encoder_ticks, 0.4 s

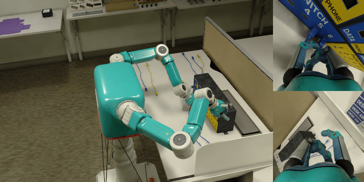R joints 64 78 -38 118 -112 81 53, 532 -337 1026, 64 0 -77, -77 0 -64, 0, tips 0 15 98, 19 0 123, 0 -15 76, -18 0 123. L joints 94 30 -114 93 -139 53 111, 570 100 753, 64 -2 -77, 77 -3 64, 0, tips 0 -16 97, 8 0 118, 0 15 74, -8 0 119. Torso joints 363. Base. Camera -98 -1352 2014, 13 80 -58, 98 -21 -7
2781,2938,1611,3385,772,2974,2656,0,0,15,98,19,0,123,0,-15,76,-18,0,123,3117,2390,754,3109,466,2653,3316,0,0,-16,97,8,0,118,0,15,74,-8,0,119,363,0,0,2048

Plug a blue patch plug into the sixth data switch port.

2781,2936,1610,3383,771,2974,2655,0,0,24,85,18,0,123,0,-17,80,-18,0,123,3115,2385,756,3086,476,2641,3301,0,0,-24,85,-4,0,110,0,17,77,5,0,110,363,0,0,2048
